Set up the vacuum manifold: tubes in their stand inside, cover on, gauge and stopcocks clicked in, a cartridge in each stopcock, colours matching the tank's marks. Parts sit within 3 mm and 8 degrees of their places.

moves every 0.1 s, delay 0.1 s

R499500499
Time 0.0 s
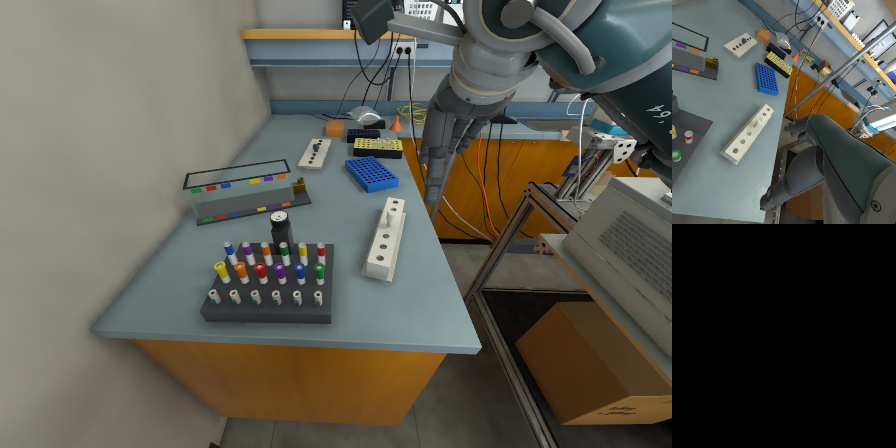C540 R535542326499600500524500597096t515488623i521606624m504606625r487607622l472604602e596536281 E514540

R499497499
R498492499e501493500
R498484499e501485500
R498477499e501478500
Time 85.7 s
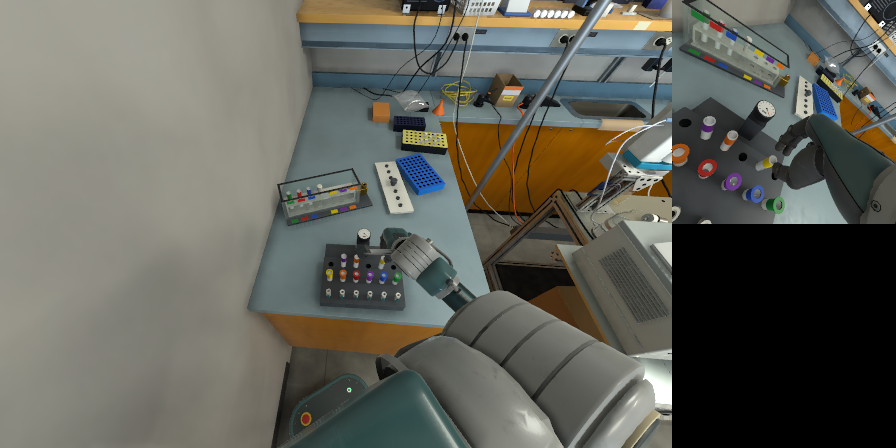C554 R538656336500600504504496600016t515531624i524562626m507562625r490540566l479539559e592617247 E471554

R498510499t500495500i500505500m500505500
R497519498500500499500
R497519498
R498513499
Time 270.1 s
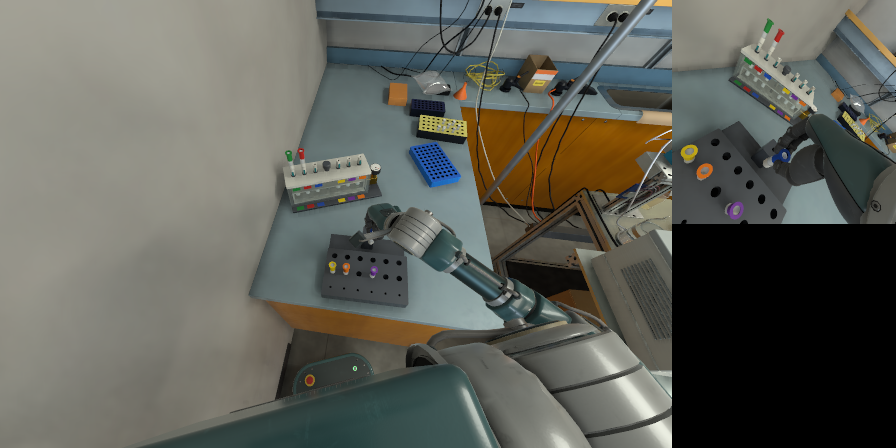C559 R525642335499600503477496597007t515536624i524557625m506558625r490542556l478541551e597613262 E487558

R471479546501494500500r499502499l500501500
R472480546501494500500
R472481546501494500500
R471483546501494500500
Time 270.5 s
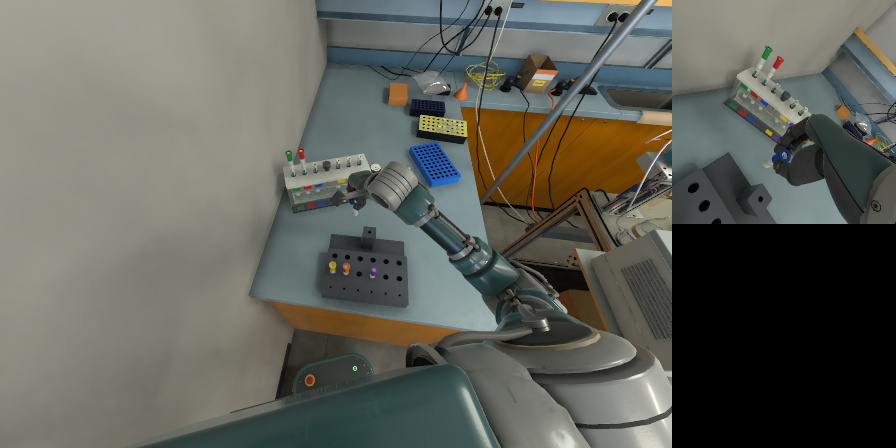C559 R515635352499600504470496595007t515536624i524557625m506558625r490543556l478542551e587615277 E487558

R471483546501494501500
R471484546501494501500
R471485546501494500500
R471486547501495500500
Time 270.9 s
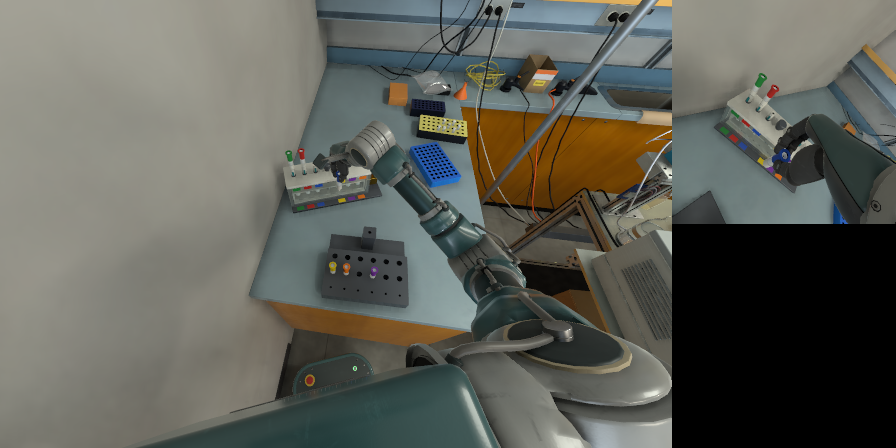C559 R504628372498600503461496592007t515536624i524557625m506558625r490543556l478542551e573612293 E487558

R470487547501495500500
R470489547502496500500
R471491547502496500500
R474493543501497500500
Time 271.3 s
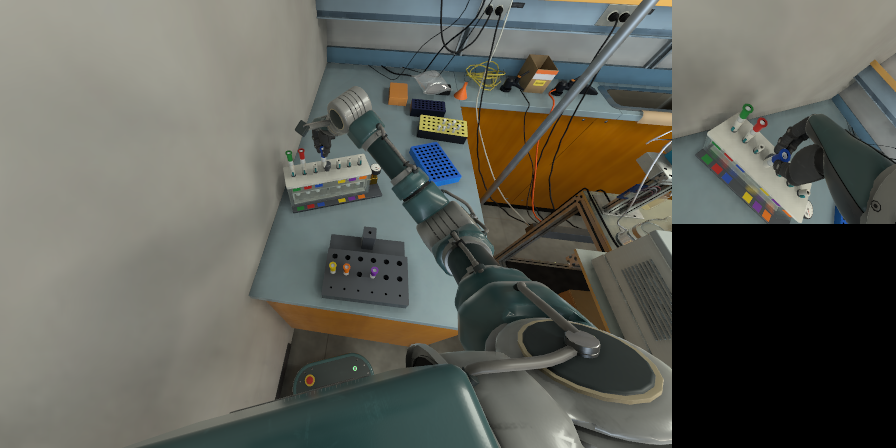C559 R492623391498600504455496589007t515536624i524557625m506558625r490543556l478542551e557604307 E487558

R478496536501498500500
R484499525
R491501514
R496501506501500501500
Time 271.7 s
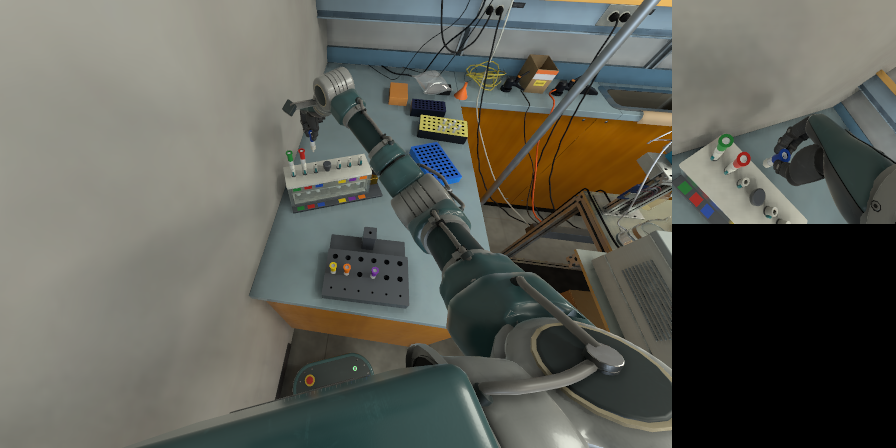C559 R484622406498600504452496588007t515536624i524557625m506558625r490543556l478542551e542593316 E487558

hold
R499500500501500500500
hold
hold
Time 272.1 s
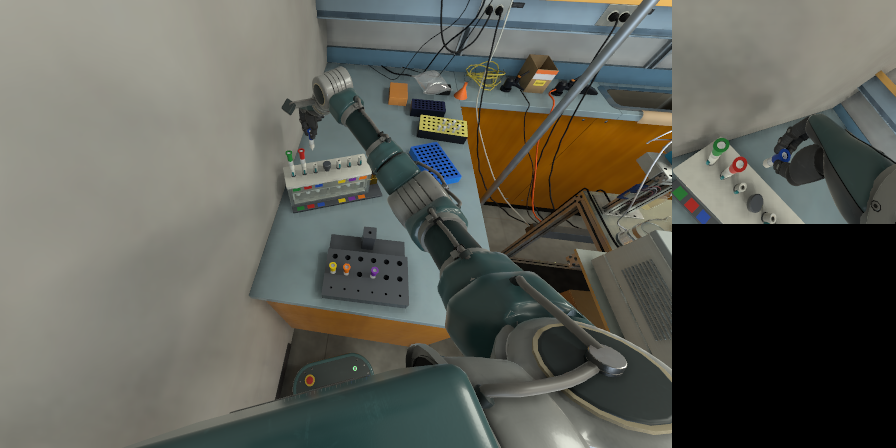C559 R484622407498600505452495588007t515536624i524557625m506558625r490543556l478542551e541593316 E487558

hold
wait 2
R500499497
hold
R500499497
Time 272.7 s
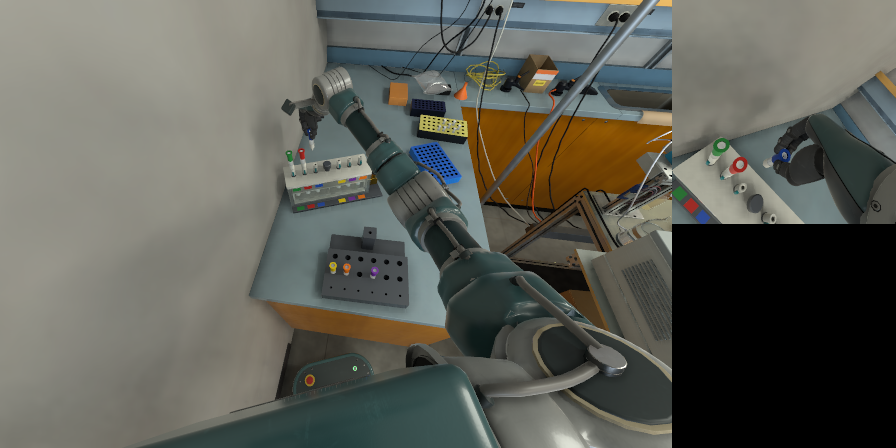C559 R484622406498600505452495588007t515536624i524557625m506558625r490543556l478542551e542593316 E487558

hold
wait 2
R501500490499500500500
R503501481
R504503476498500499500
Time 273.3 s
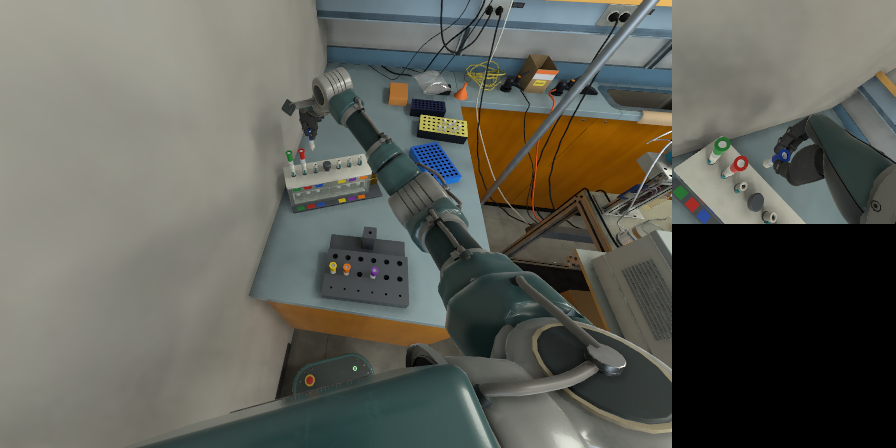C559 R484622405498600504452495588007t515536624i524557625m506558625r490543556l478542551e542594315 E487558

R503504478
R501505484
R500505489499499499500
R500504494
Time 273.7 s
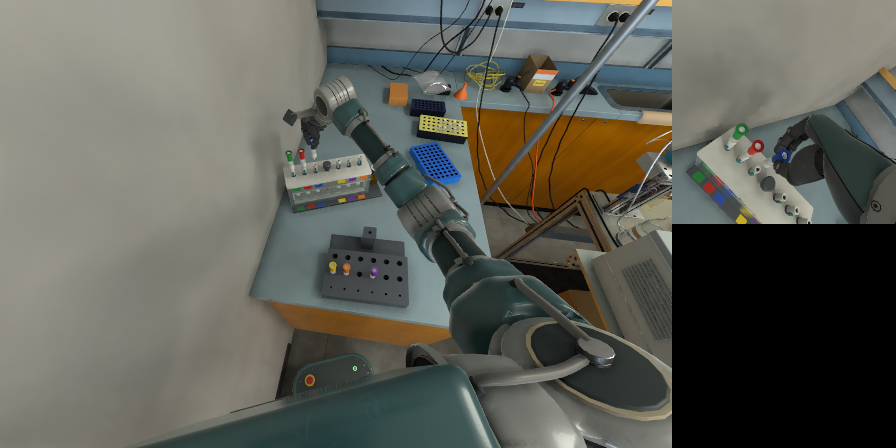C559 R485624397498600503452497588007t515536624i524557625m506558625r490543556l478542551e547599312 E487558

R500504497499500500500t499507497i499495498m501497499
R499505498
R499506498
R499506498
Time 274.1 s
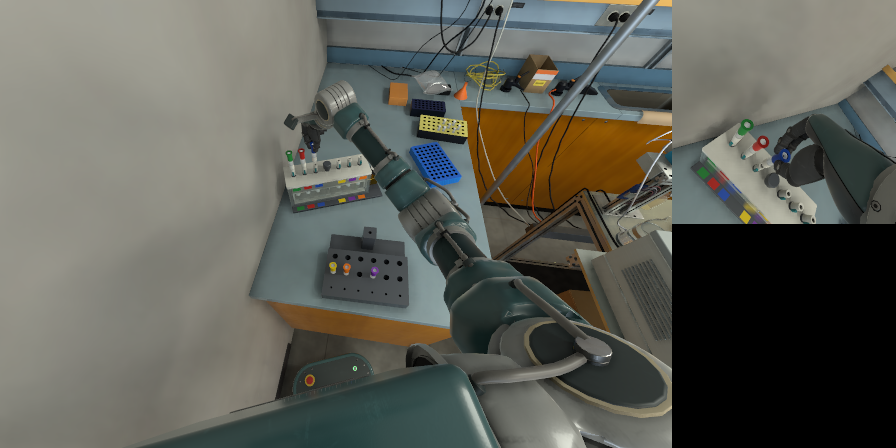C559 R486626396499600501452498588007t514535624i524556625m507558625r490543556l478542551e547600311 E487558

R499505498t501508498i499497499
R499503498
hold
hold
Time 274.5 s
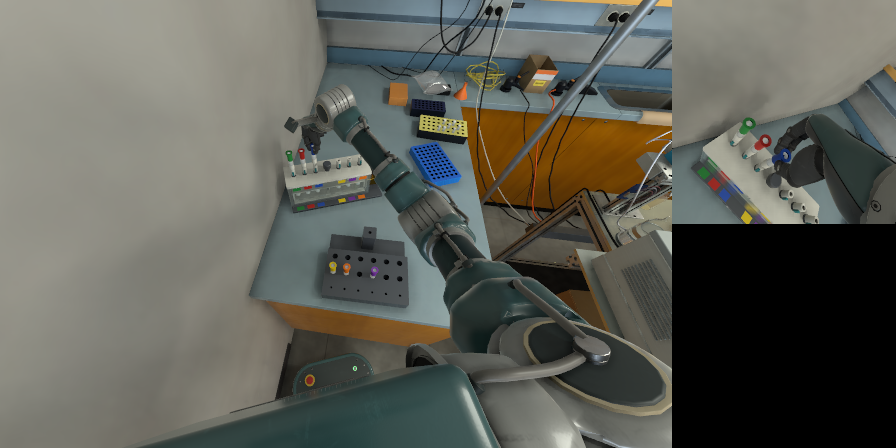C559 R486627396498600502452498588006t513536624i524556625m507558625r490543556l478542551e547600311 E487558

R499495501
R498488505
R495486513
R494489519501500499500
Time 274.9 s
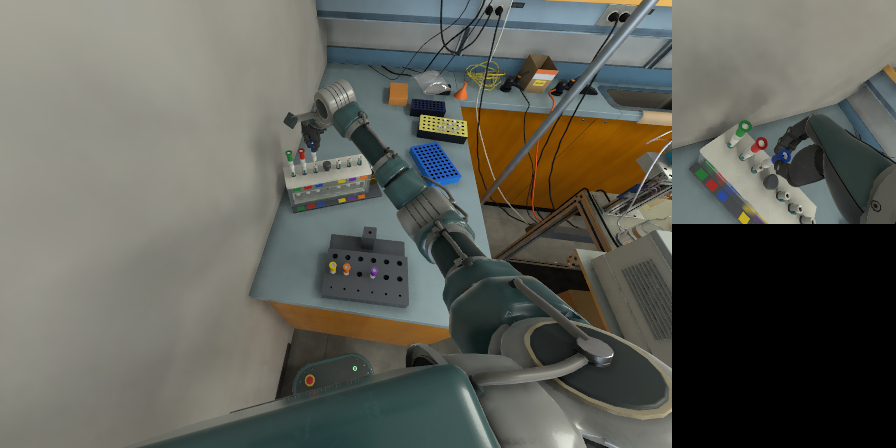C559 R485624399499600501452498588007t514536624i524556625m507559625r490543556l478542551e545598313 E487558

R494493520t502508498m499496498
R495495517
R497497509
hold
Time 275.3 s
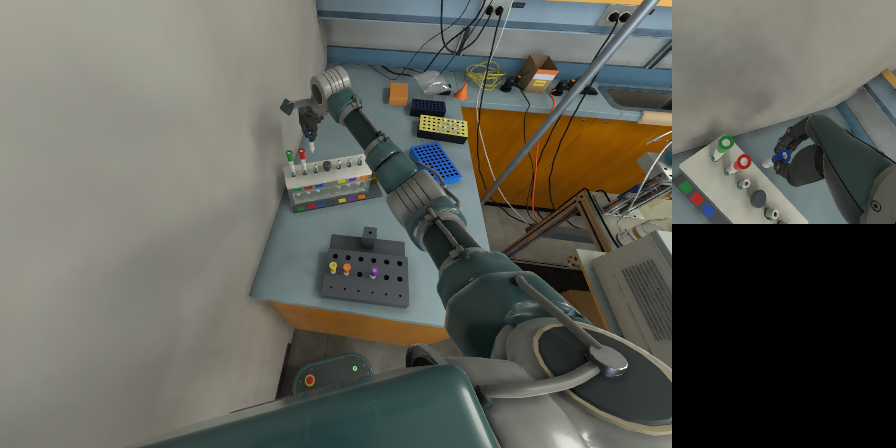C559 R484622406499600501452498588007t514536624i524556625m506558625r490543556l478542551e541592316 E487558

hold
hold
hold
hold
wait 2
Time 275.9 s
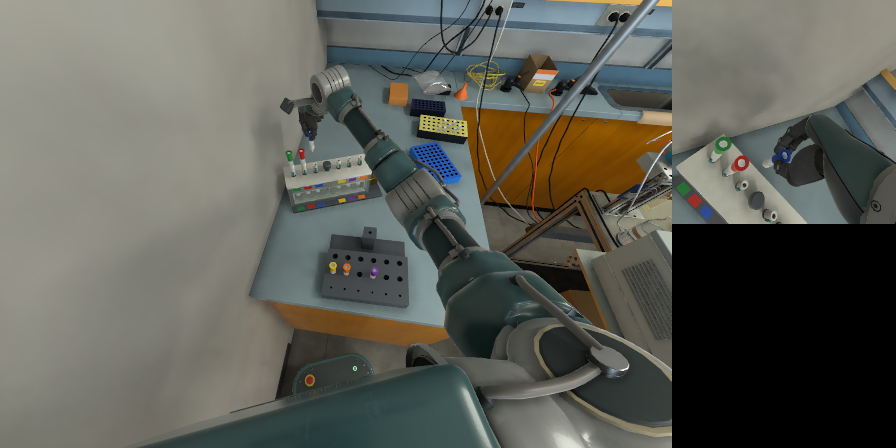C559 R484622406499600502452498588006t514536624i524556625m506558625r490543556l478542551e540592317 E487558

hold
R501500490499500500500
R503501481
R505503477499500500500
R505504479499500500500
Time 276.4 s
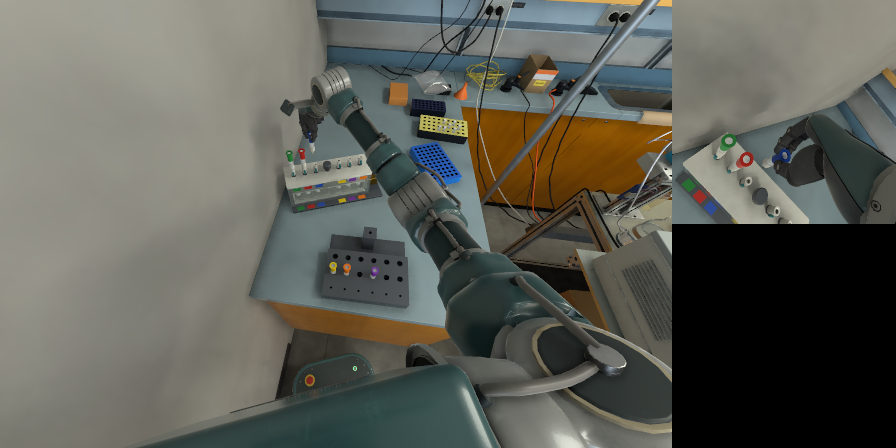C559 R484623403499600501452499588006t514536624i524556625m506558625r490543556l478542551e542594315 E487558

R502505484e510506495
R501505489499500500500
R500504494
R500504496
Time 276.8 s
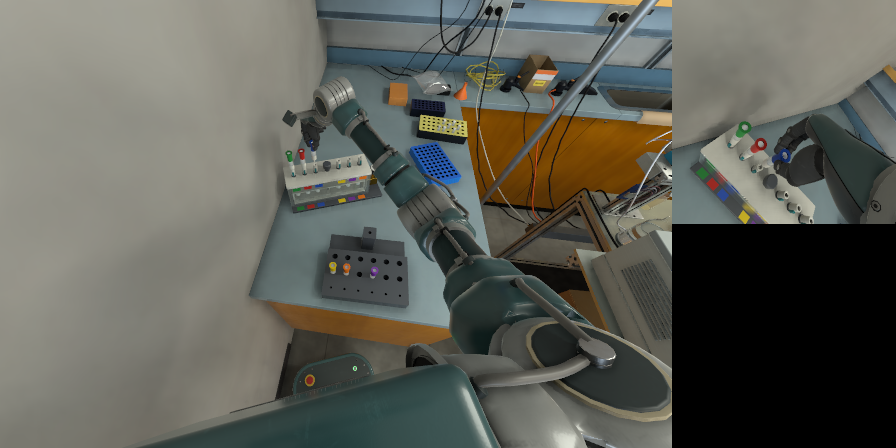C559 R486625397499600500452499588006t514536624i524556625m506558625r490543556l478542551e547598313 E487558

R499504498
R499505498
R499506498
R499506498
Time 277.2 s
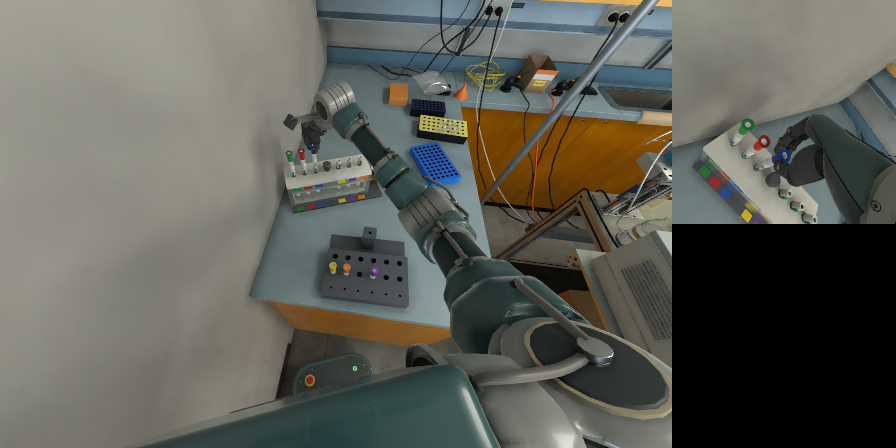C559 R486627396499600500452500588006t514536624i524556625m506558625r490543556l478542551e547599312 E487558

R499503499
hold
hold
hold
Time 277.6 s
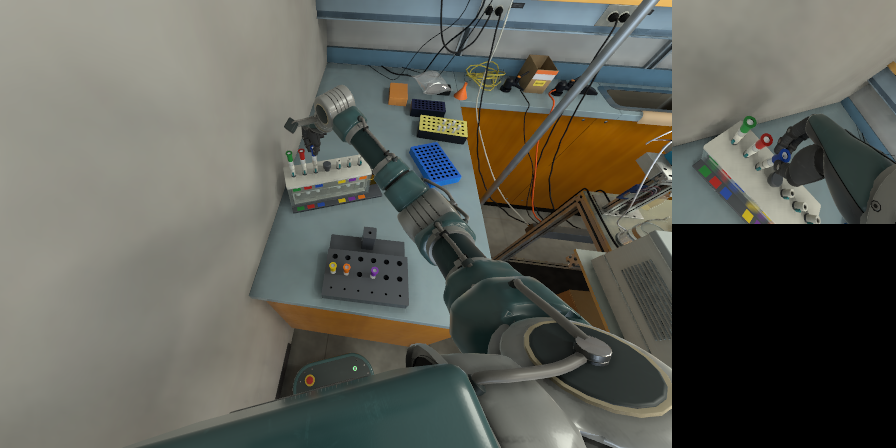C559 R486629396499600500452500588006t515536624i524556625m506558625r490543556l478542551e547600312 E487558

R500503498
R500506498
R500506498
hold
